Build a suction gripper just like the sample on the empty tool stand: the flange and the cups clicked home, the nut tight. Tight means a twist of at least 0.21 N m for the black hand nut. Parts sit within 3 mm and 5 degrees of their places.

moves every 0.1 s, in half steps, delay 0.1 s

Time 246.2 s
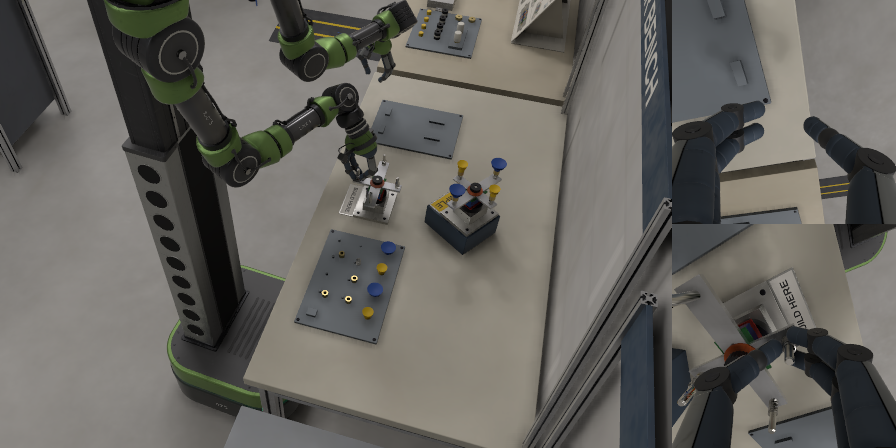C549 R516813564500600500421500561004t500489645i512512647m488508646e440751515 L534812675499600500418499557036t500527645i512474647m488474646e479752612

Rt500494500i500506499m500509500
Ri500504500m500507501
Rt500496501
hold
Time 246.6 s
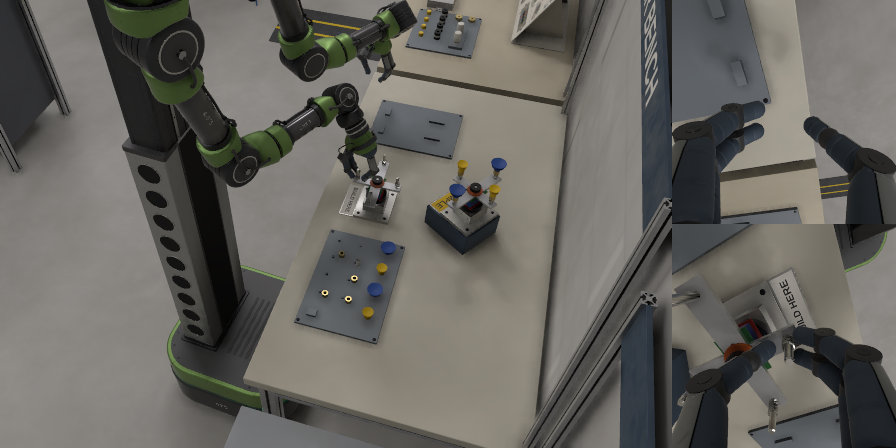C549 R516813564500600500421500561016t500483645i512517646m488516646e440751515 L534812675499600500418499557036t500527645i512474647m488474646e479752612

hold
Rm500501500
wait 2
R496478498
R496452498t500498500i500502500m500502500
R496420492500498500500
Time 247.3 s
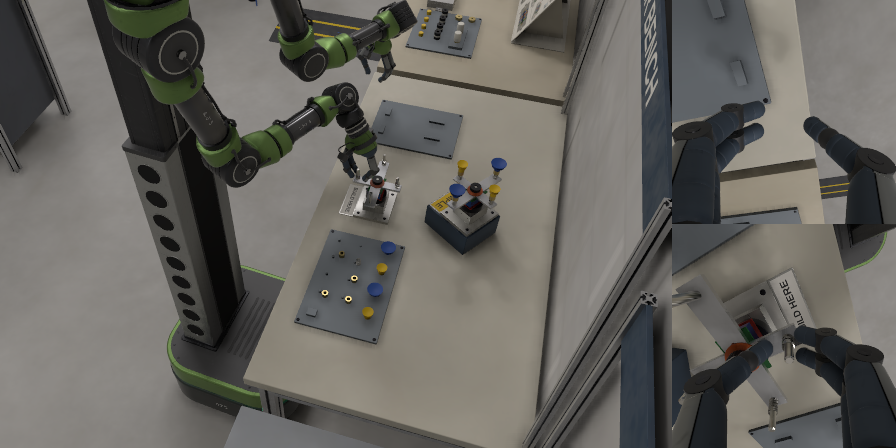C549 R516812564500600500421500561020t500481646i512518647m488518647e440751515 L534812675499600500418499557036t500527645i512474647m488474646e479752612

R497404478500496500500m500501500
R498418444500494500500
R497448408500492500500
R495486382500492500500
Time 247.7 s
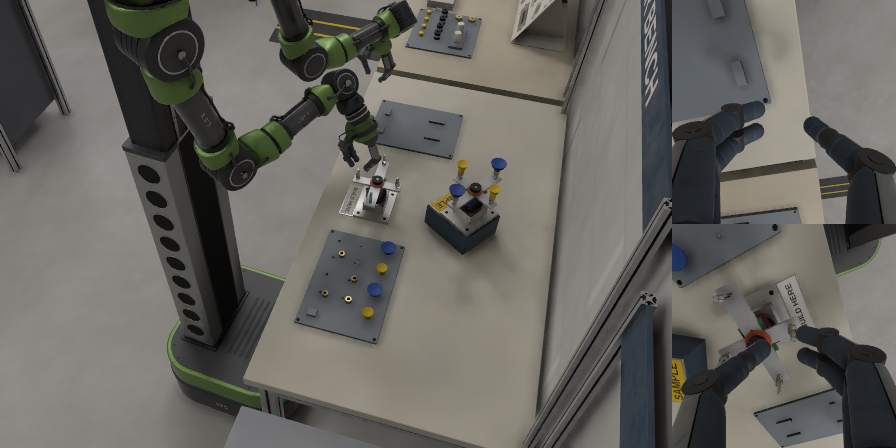C549 R516798559500600500420500559024t500479646i512520647m488519647e439752513 L534812675499600500418499557036t500527645i512474647m488474646e479752612

R494516370500490500500
R494538370500490500500
R493550374500490500500
R495558378498492500500
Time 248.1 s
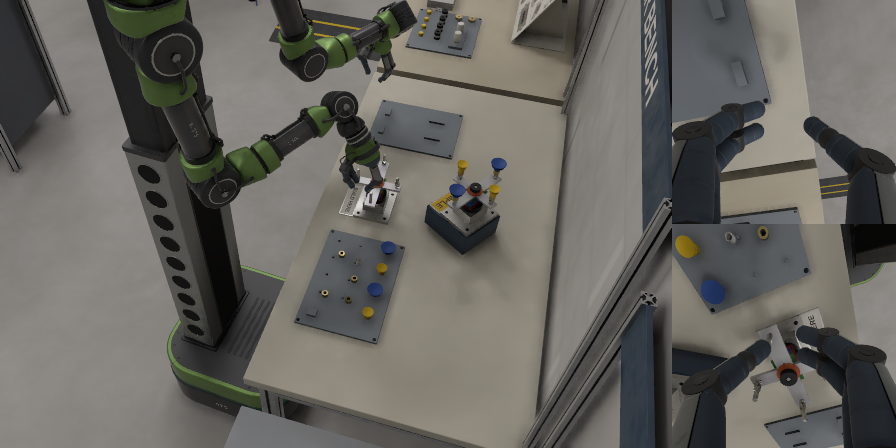C549 R516801539500600501416499555024t500479646i512520647m488519647e430754503 L534812674499600500418499557036t500527645i512474647m488474646e479752612

R495564382498492498500
R495570386498490498500
R495574392500490498500
R495574408500492498500
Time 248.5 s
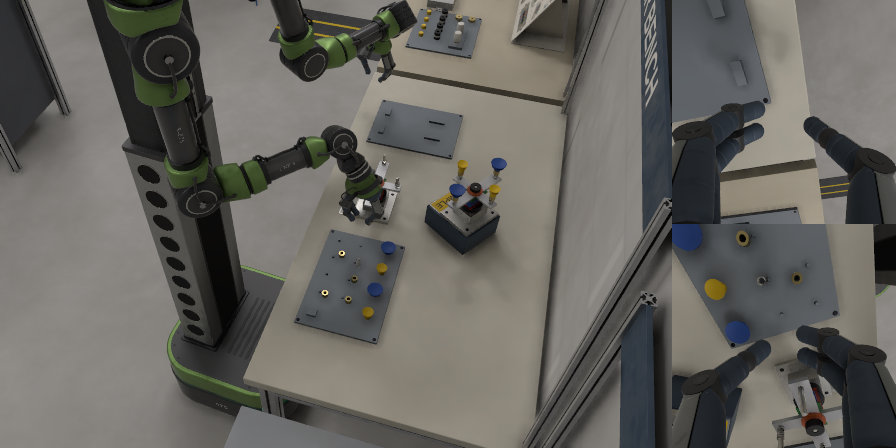C549 R516811520500600500414499551024t500479646i512520647m488519647e422755497 L534812675499600500418499557036t500527645i512474647m488474646e479752612

R494572426500494498500
R495562448500494498500
R497552466
R496538482
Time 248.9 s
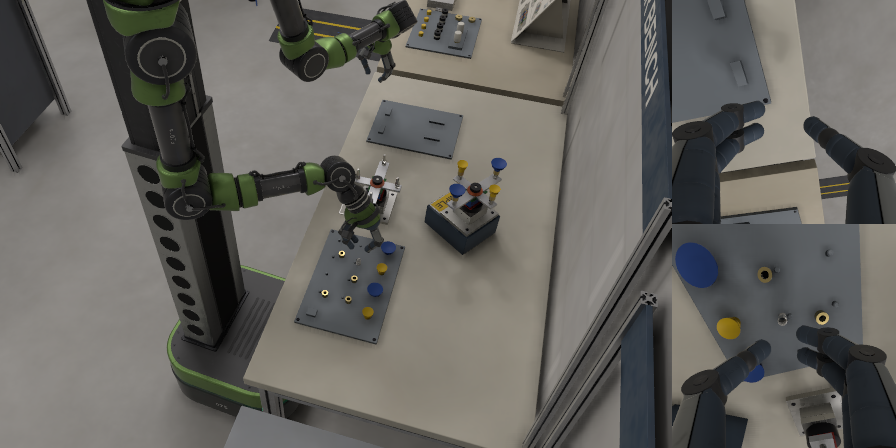C549 R515824508500600501412499547024t500479646i512520647m488519647e417755495 L534812675500600500418499557036t500527645i512474647m488474646e479752612

R496528492
hold
hold
hold
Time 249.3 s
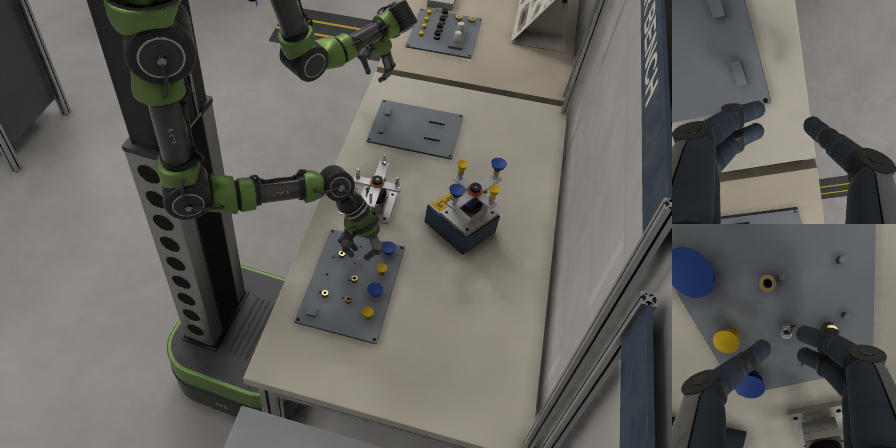C549 R515827507500600501411500546024t500479646i512520647m488519647e417755495 L534812675499600500418499557036t500527645i512474647m488474646e479752612

hold
R498506500
R498512498
R500520498
R498524498
R498526500
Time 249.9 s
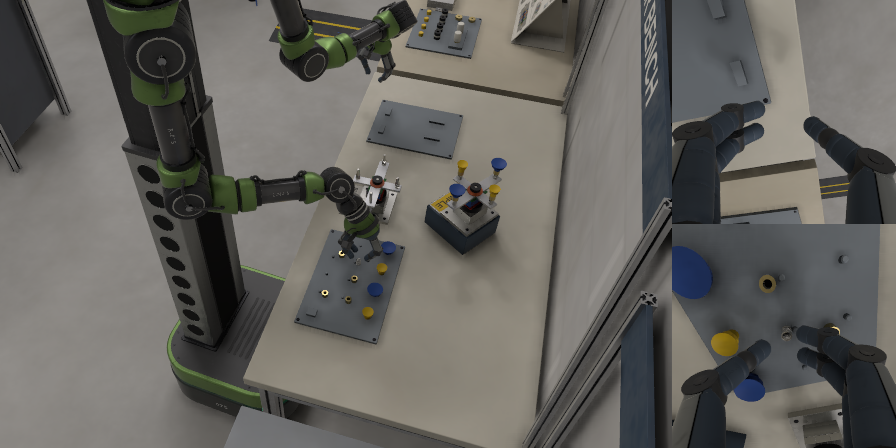C549 R515829507500600500412500547024t500479646i512520647m488519647e417755495 L534812675499600500418499557036t500527645i512474647m488474646e479752612

R496526500
R498524500
R498518498
R498514498
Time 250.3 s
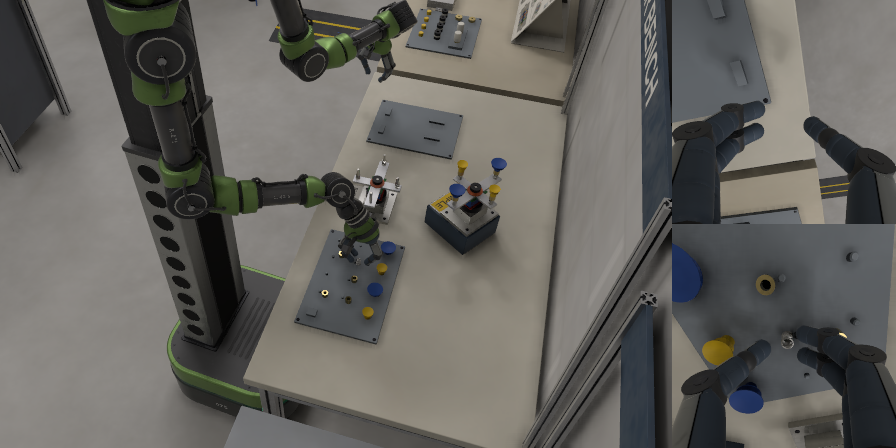C549 R515834507500600501411500547024t500479646i512520647m488519647e418755496 L534812675499600500418499557036t500527645i512474647m488474646e479752612

R498508498498500500500
hold
R498502500
hold
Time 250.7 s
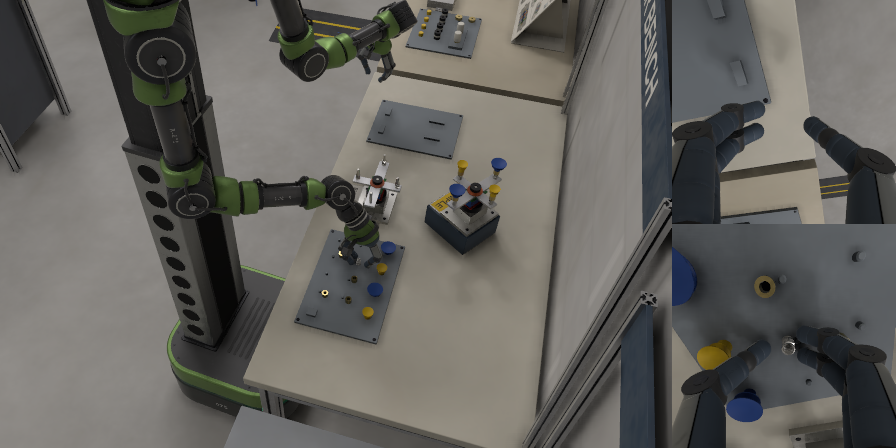C549 R515835507500600500411500547024t500479646i512520647m488519647e419755496 L534812675499600500418499557036t500527645i512474647m488474646e479752612

Rt500505500i500495500m500496500
Rt500506500m500495500
Rt500506500i500495500m500495500
Rt500506500i500494500m500495500
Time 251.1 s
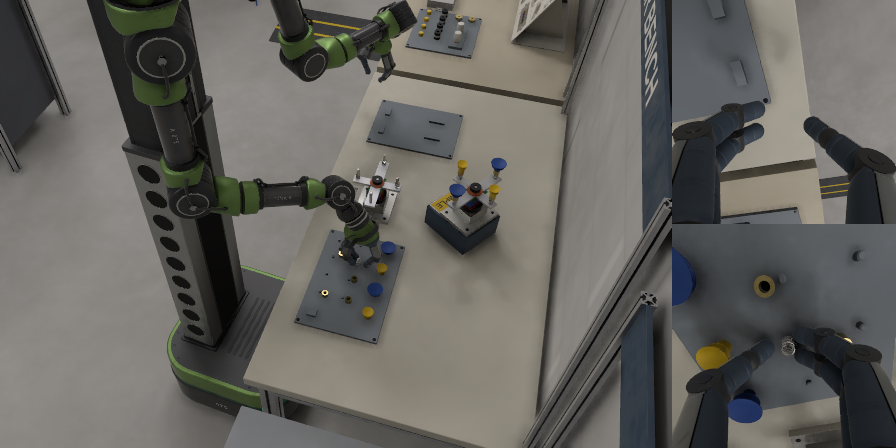C549 R515835507500600500411500547016t500483646i512516647m488516647e419755496 L534812675499600500418499557036t500527645i512474647m488474646e479752612

Ri500495500m500495500
Rt500504499i500497499m500498499
Rt500507497i500495498m500495498
Rt500501500i500499500m500498500
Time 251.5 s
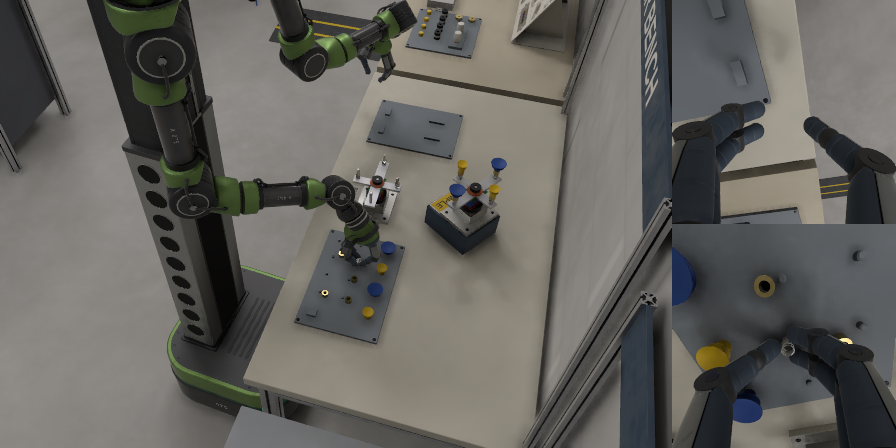C549 R515835507500600500411500547006t500489645i512511646m488512646e419755496 L534812675499600500418499557036t500527645i512474647m488474646e479752612

Rm500501500
Rt500502499i500498499m500499499
Rt500506497i500495498m500496498
Rm500496499
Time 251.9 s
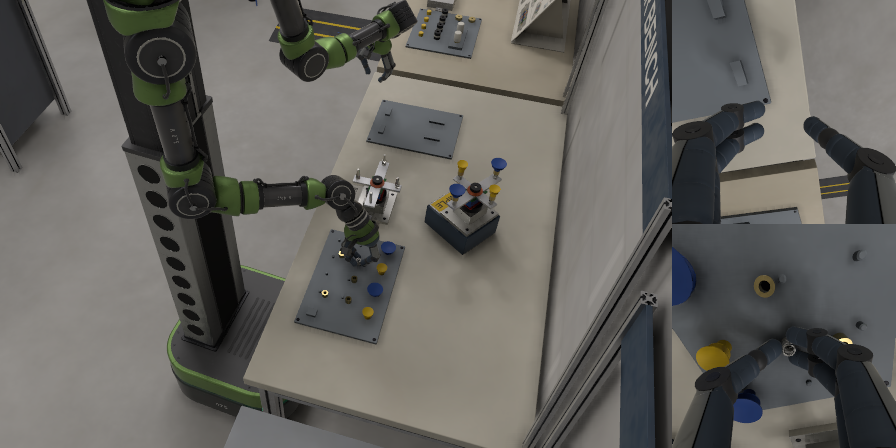C549 R515835507500600500411500547003t500490645i512510646m488511646e419755496 L534812675499600500418499557036t500527645i512474647m488474646e479752612

Rt500504499i500497499m500498500
R498484500t500503499
R498460500500502500500
R500428508502504500500
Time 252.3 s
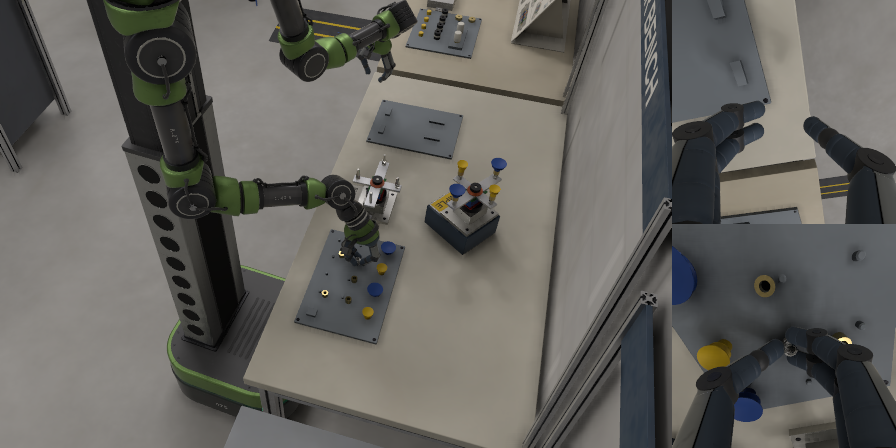C549 R515834507500600500412500547001t500492644i512510646m488509646e419755496 L534812675499600500418499557036t500527645i512474647m488474646e479752612

R502400518500508500500
R507382540500512500500t500502499
R512380564500514500500t500503499
R520390589500514502500m500498499
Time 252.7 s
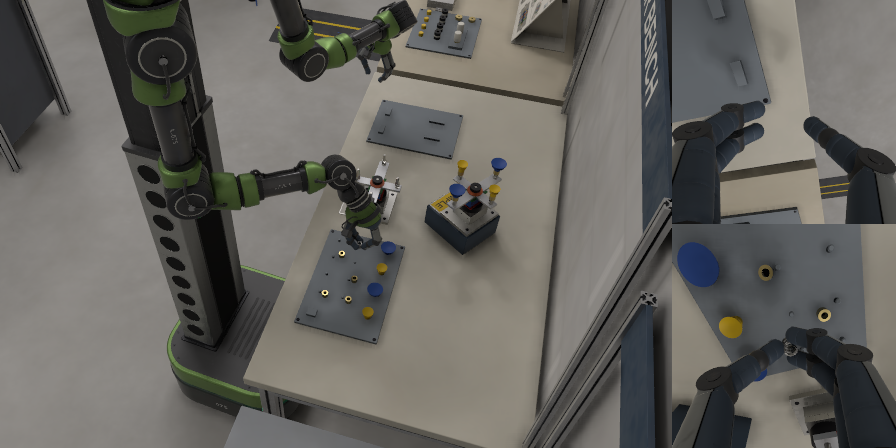C549 R516819511501600500414501551001t500492644i512510646m488509646e418755495 L534812675500600500418499557036t500527645i512474647m488474646e479752612

R525406609500514502500t500504499i500496499
R527424617500512502500
R527444615500512500500
R521466601502510500500t500502499i500497499m500499500
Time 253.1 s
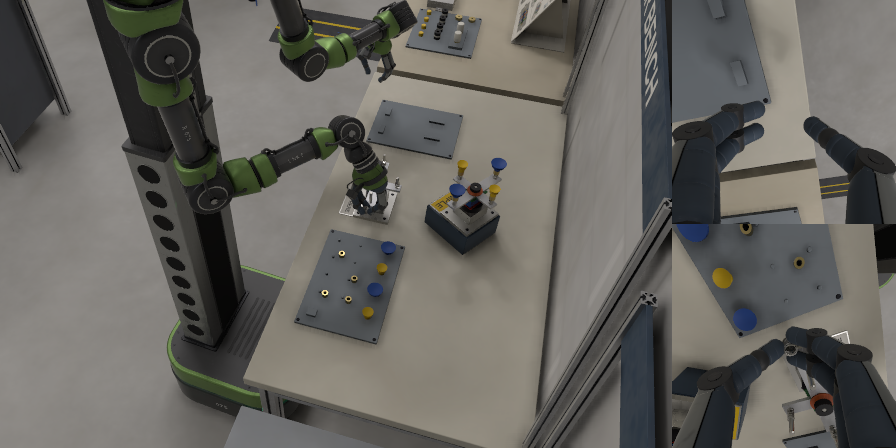C549 R521803530500600499418500558001t500492645i512510647m488509645e430755501 L534812675499600500418499557036t500527645i512474647m488474646e479752612

R518484583502508500500t500501499i500498499m500500501
R510500556502506500500
R505508532t500501500
R500512514t500500501m500500499
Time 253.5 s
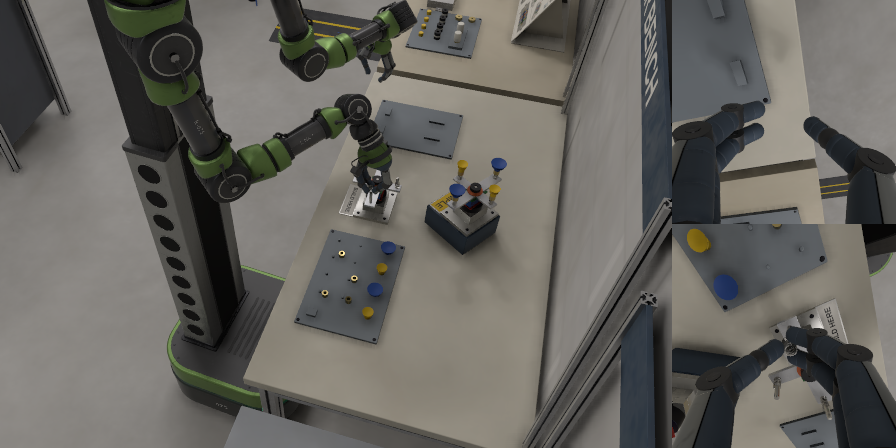C549 R524802541500600500420500561002t500491644i512511646m488510646e436753506 L534812675499600500418499557036t500527645i512474647m488474646e479752612

R498508504
Ri500499500m500501500
hold
hold
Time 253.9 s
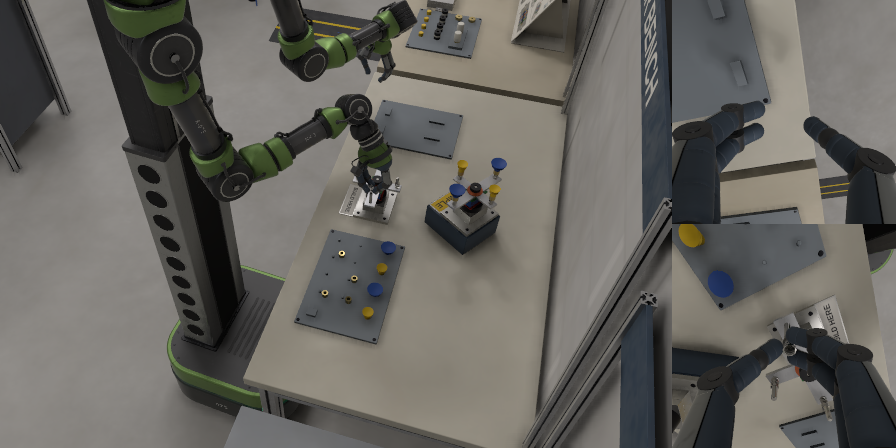C549 R524803542500600500421500561003t500491646i512511647m488510646e437753507 L534812675499600500418499557036t500527645i512474647m488474646e479752612

R498500498
R496502498
R496504496
R496508498
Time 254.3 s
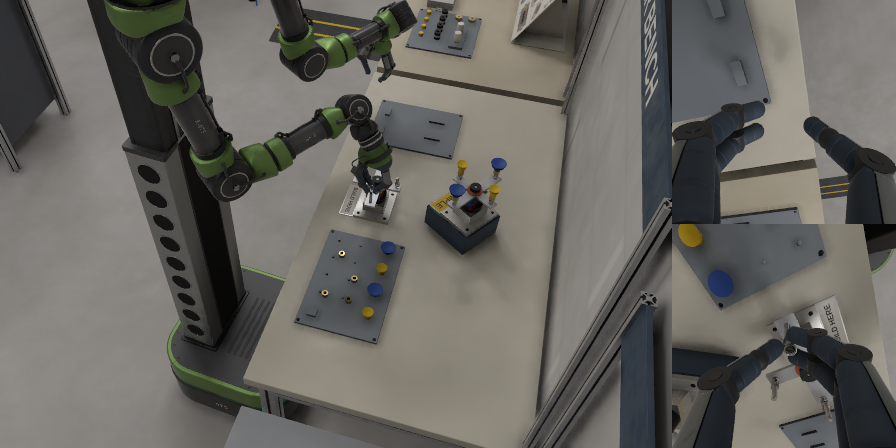C549 R524803542500600500421500561003t500491646i512511647m488510646e437753507 L534812675499600500418499557036t500527645i512474647m488474646e479752612

R498514498
R498520498
R498528498
R496536498
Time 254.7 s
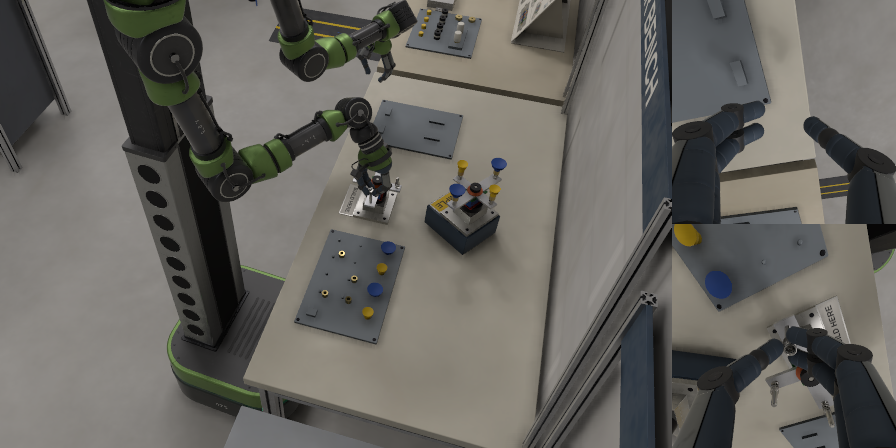C549 R524806542500600500421500561003t500491646i512511647m488510646e437753506 L534812675500600500418499557036t500527645i512474647m488474646e479752612

R496536500
R496532500
R496524500
R498516498
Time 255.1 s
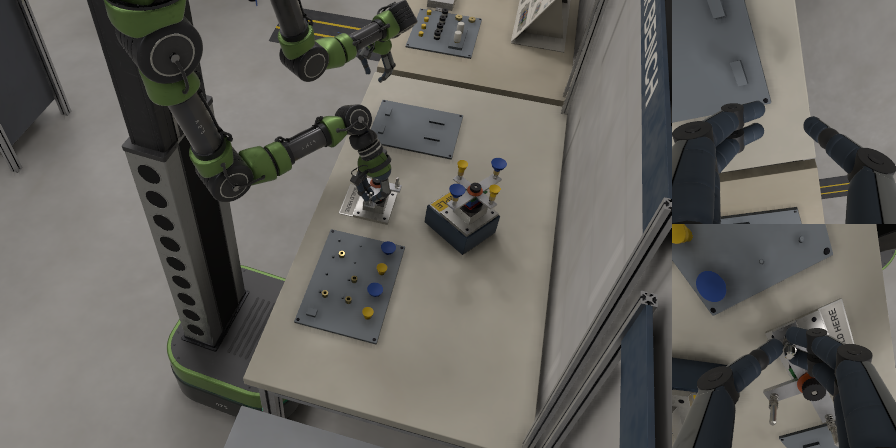C549 R524811542500600500421500561003t500491646i512510647m488511646e437753506 L534812675499600500418499557036t500527645i512474647m488474646e479752612

Rt500498500i500501500m500502500
R498504498t500494500i500505500m500505500
Rt500491500i500507500m500507500
hold
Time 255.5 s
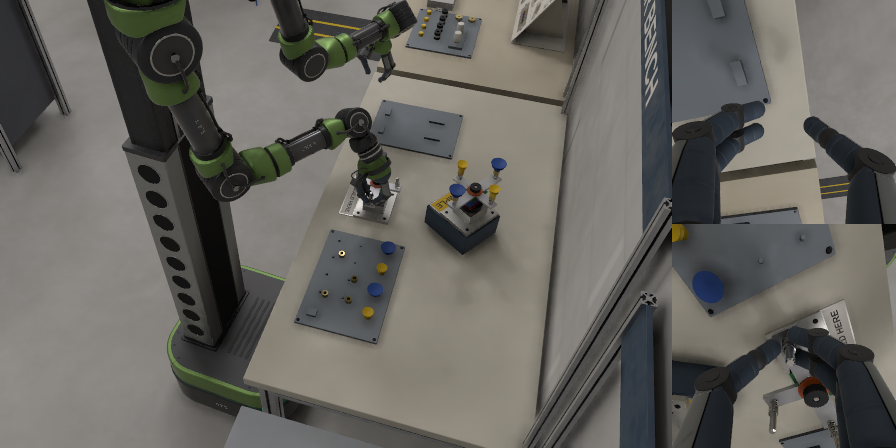C549 R524813542500600500421500561009t500487646i512513647m488513646e437753506 L534812675499600500418499557036t500527645i512474647m488474646e479752612

Ri500504500
hold
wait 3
R496474500500506500500t500497500i500503500m500503500
R496448498500514500500
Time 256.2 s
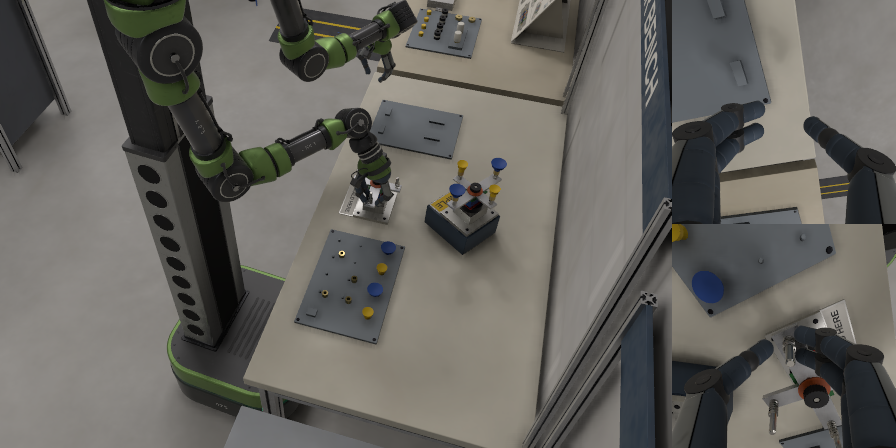C549 R524813542500600500421500561020t500481646i512518647m488518646e437753506 L534812675499600500418499557036t500527645i512474647m488474646e479752612

R492420494500526500500t500497500
R486408484500538500500
R473422463500546500500
R458448443500550500500
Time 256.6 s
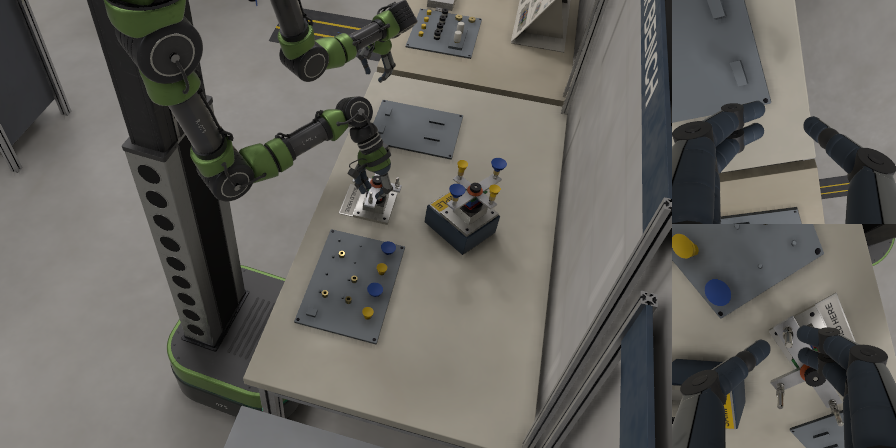C549 R523803541500600500428500570025t500478646i512521647m488520646e437753507 L534812675499600500418499557036t500527645i512474647m488474646e479752612

R448492429500552502500
R444528424500552502500
R446556426498552502500
R448570431498550500500
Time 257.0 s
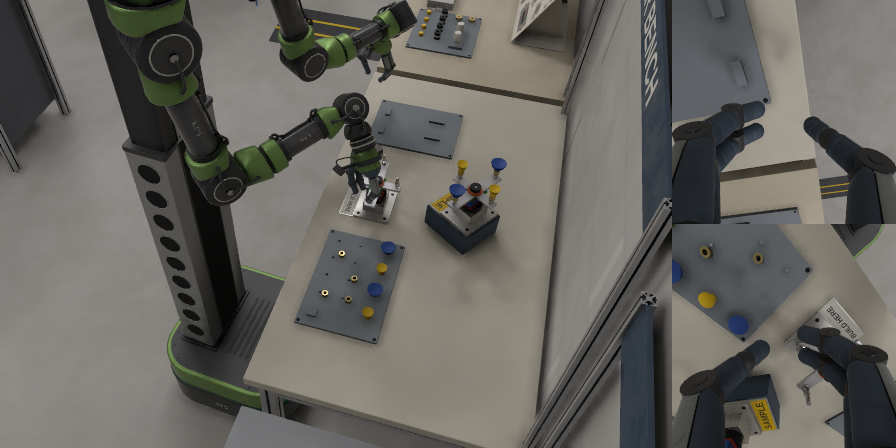C549 R516799531500600501450499587026t500478646i512521647m488521646e433754503 L534812675499600500418499557036t500527645i512474647m488474646e479752612

R452578437498550500500
R456582441500550500500
R459584447500548500500
R465584453500546500500
